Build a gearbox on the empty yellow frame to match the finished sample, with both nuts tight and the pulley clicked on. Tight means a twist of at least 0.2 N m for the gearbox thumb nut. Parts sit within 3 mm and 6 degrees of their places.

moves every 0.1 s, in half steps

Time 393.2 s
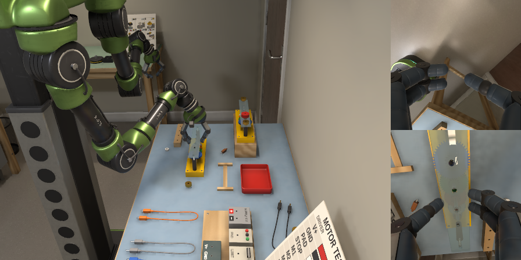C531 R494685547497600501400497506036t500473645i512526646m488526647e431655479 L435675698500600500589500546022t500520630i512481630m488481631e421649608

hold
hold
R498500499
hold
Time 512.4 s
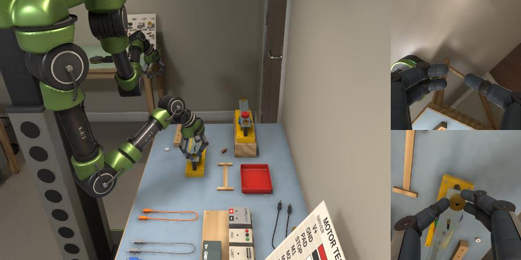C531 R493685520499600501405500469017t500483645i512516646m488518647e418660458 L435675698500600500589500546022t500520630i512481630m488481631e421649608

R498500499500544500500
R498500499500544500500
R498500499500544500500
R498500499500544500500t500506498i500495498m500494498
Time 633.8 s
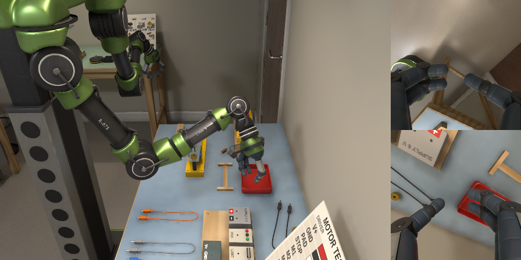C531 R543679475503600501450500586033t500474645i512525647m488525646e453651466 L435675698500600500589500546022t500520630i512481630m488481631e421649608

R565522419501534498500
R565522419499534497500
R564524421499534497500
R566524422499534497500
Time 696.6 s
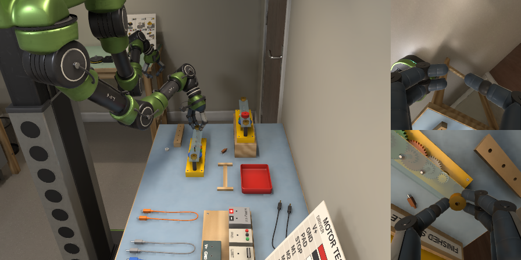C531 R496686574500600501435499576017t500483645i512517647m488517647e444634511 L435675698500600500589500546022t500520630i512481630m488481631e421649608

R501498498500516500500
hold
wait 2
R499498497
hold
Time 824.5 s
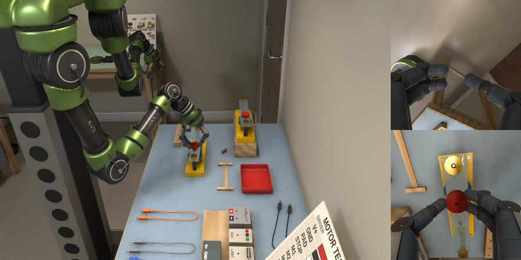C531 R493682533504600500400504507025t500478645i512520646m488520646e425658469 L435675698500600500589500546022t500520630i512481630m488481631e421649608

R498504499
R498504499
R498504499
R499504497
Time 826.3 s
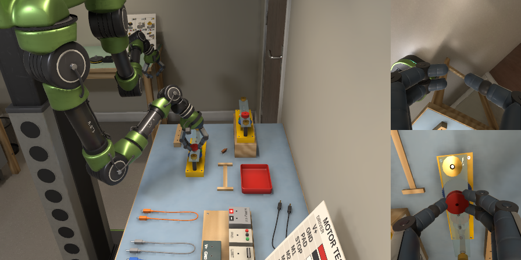C531 R493684533504600500400504507018t500482644i512517645m488517645e425658469 L435675698500600500589500546022t500520630i512481630m488481631e421649608

hold
Ri500480492
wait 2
R499502497
R499506497
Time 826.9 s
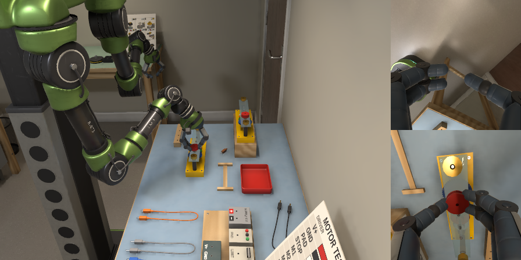C531 R493685533504600500400504507017t500482644i512517645m488517645e425658468 L435675698500600500589500546022t500520630i512481630m488481631e421649608

R497510497
R497512497
hold
hold
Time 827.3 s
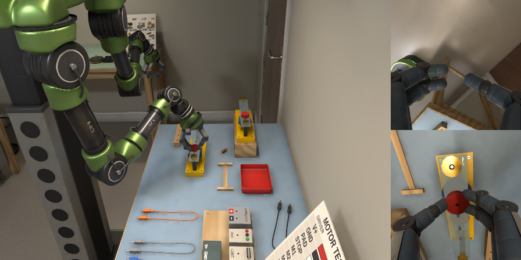C531 R493685533504600500400504507017t500482644i512517645m488516645e425658468 L435675698500600500589500546022t500520630i512481630m488481631e421649608

R499510497
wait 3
R499508497
hold
hold
R499510497
hold
hold
R501502498501500503500
R502506496500500504500t500519492i500484494m500482493
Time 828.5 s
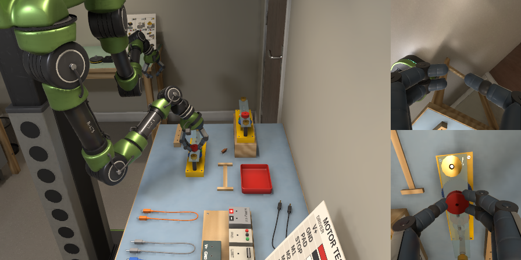C531 R493685533503600500400503507017t500482644i512517645m488516645e425658468 L435675698500600500589500546022t500520630i512481630m488481631e421649608

R502504496500500504500t500516494i500486495m500485494
R499504497500500504500t500514495i500488496m500486495
R499502497500500504500t500513496i500489497m500488496
R499502497500500504500t500512496i500490497
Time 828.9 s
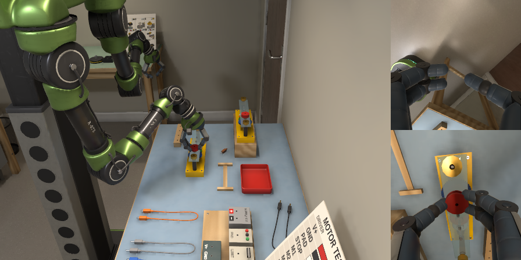C531 R493685533500600501400500507018t500481644i512517645m488516645e426658469 L435675698500600500589500546022t500520630i512481630m488481631e421649608

R501502498500500504500t500511496i500491497m500489496
Rm500490497
R499502497
Rt500510497i500492498m500491497
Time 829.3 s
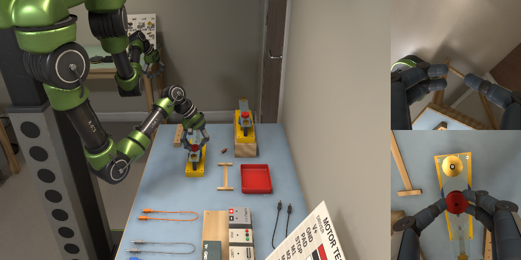C531 R493685533498600501400498507019t500481644i512517645m488517645e426658470 L435675698500600500589500546022t500520630i512481630m488481631e421649608

hold
hold
hold
R499500497
hold
R499498497
hold
R499496497
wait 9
R498500499
R498502499m500492498
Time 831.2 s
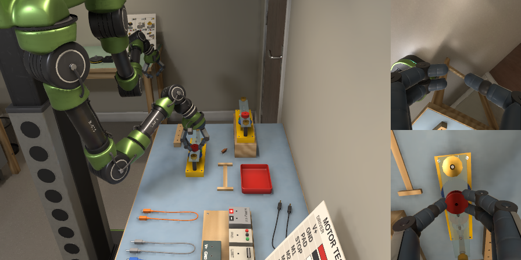C531 R493685533498600501400498507019t500481645i512517646m488517645e426658470 L435675698500600500589500546022t500520630i512481630m488481631e421649608

R499504497
hold
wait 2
Rt500505499i500496499m500496499
Rt500499500i500499500m500499500
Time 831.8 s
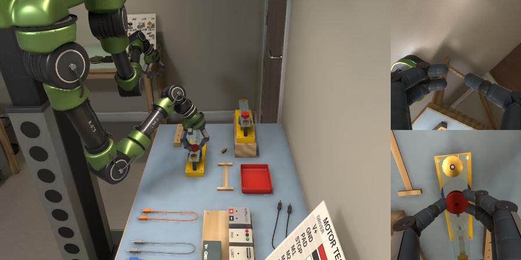C531 R493685533498600501400498507019t500481645i512517646m488517646e426658470 L435675698500600500589500546022t500520630i512481630m488481631e421649608

Rt500499500i500502500m500501500
Rt500498500i500503500m500503500
Rt500497500i500504500m500504500
Rt500492500i500509500m500510500
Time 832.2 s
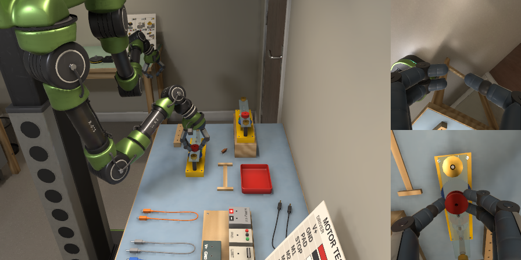C531 R493685533498600501400498507025t500478645i512520646m488520646e426658470 L435675698500600500589500546022t500520630i512481630m488481631e421649608

Rt500487500i500514500m500514500
Rt500491500i500510500
R498498499i500506501m500506501
hold
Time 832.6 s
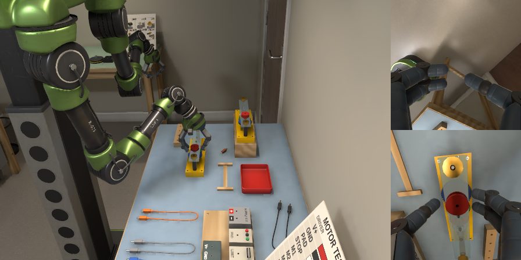C531 R493685533498600500400498507048t500467645i512532647m488533647e426658469 L435675698500600500589500546022t500520630i512481630m488481631e421649608

hold
hold
R498490499t500491500i500508500m500508500
R498482499t500489500i500511500m500510500
R496468498
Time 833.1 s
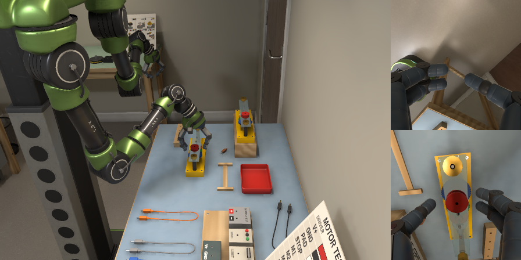C531 R493683533498600500400498507064t500459645i512540647m488540647e427658470 L435675698500600500589500546022t500520630i512481630m488481631e421649608

R497460497
R499454497
R500454496500502500500
R499446482500506500500m500501500
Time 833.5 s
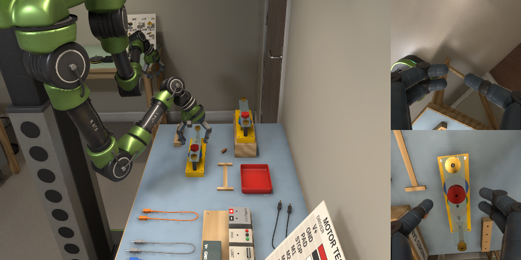C531 R493676532498600501400498507069t500456645i512543647m488542647e428657472 L435675698500600500589500546022t500520630i512481630m488481631e421649608

R496444465500512500500
R491452441498518499500
R488468424498524499500
R486480413498528499500
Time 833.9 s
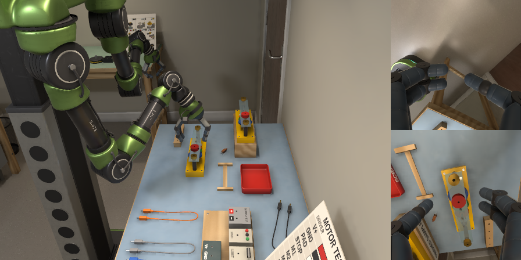C531 R492668523499600501402499519070t500456645i512543647m488543647e428657470 L435675698500600500589500546022t500520630i512481630m488481631e421649608

R485484410500530500500
R485484410500530500500
R487484411498528499500
R489484412498528499500
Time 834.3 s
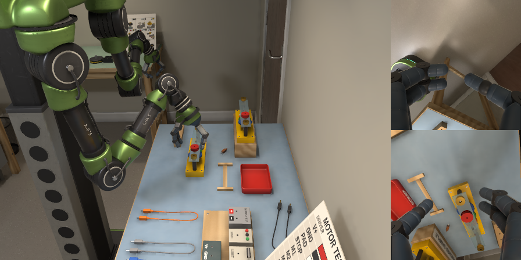C531 R490666507499600501407499536070t500456645i512543647m488543647e424659464 L435675698500600500589500546022t500520630i512481630m488481631e421649608

R488484414498528499500
R491484422498526499500
R493486433498522499500
R494490449500518500500
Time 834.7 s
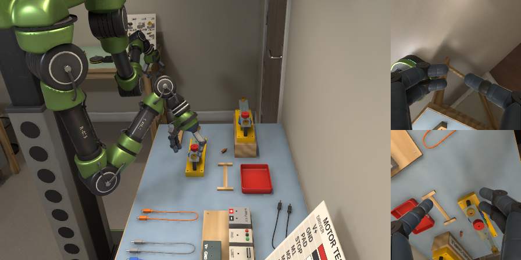C531 R489663494500600501413500549070t500456645i512543647m488543647e421660459 L435675698500600500589500546022t500520630i512481630m488481631e421649608

R495492463500512500500
R496494479
hold
R498500495
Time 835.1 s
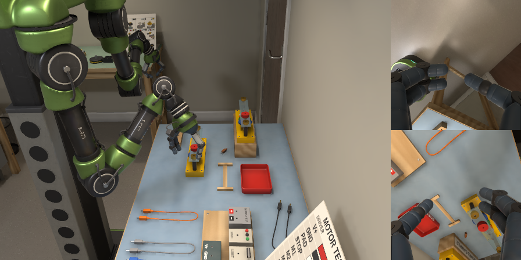C531 R488662491500600501415500553070t500456645i512543647m488543647e420660458 L435675698500600500589500546022t500520630i512481630m488481631e421649608

hold
hold
hold
hold
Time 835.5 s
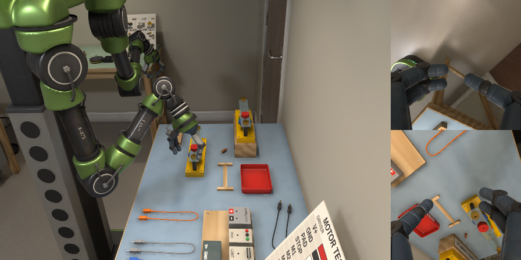C531 R488662491500600501415500553070t500456645i512543647m488543647e419660458 L435675698500600500589500546022t500520630i512481630m488481631e421649608

hold
hold
hold
hold
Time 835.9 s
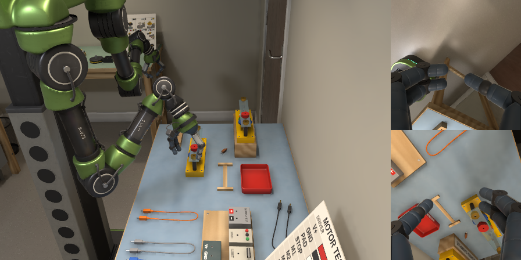C531 R488662491500600501415500553070t500456645i512543647m488543647e419660458 L435675698500600500589500546022t500520630i512481630m488481631e421649608

done
